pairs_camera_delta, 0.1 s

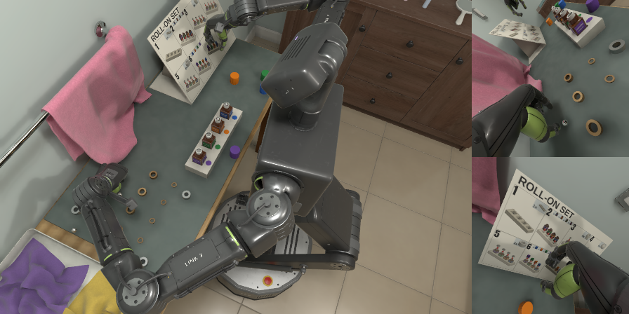R -72 -411 1209, -6 50 87, -77 -57 28, 33, tips 15 23 124, 23 71 125, 6 71 125, -10 41 66, -21 39 60. L -371 92 1056, -25 42 87, -28 83 -48, 18, tips 15 -23 124, 15 -70 126, 6 -43 74, -10 -40 66, -21 -39 60. Base. Camera 1836, 6 -49 -87

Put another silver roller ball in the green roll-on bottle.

R: position x=+0 y=+0 z=+0 rotation rx=+0.0 ry=-0.1 rz=+0.0 grip=+1 thumb thumb_x=+0 thumb_y=+0 thumb_z=+0 index index_x=+0 index_y=+0 index_z=+0 middle middle_x=+0 middle_y=+0 middle_z=+1 ring ring_x=+0 ring_y=+0 ring_z=+0 little little_x=+0 little_y=-1 little_z=+0 | L: position x=-8 y=+15 z=+12 rotation rx=+0.0 ry=-0.1 rz=+0.1 grip=-1 thumb thumb_x=+0 thumb_y=+1 thumb_z=+0 index index_x=+0 index_y=+0 index_z=+0 middle middle_x=+0 middle_y=+0 middle_z=+0 little little_x=-1 little_y=+0 little_z=-1 | base forward=+0 left=+0 turn_left=+0.0
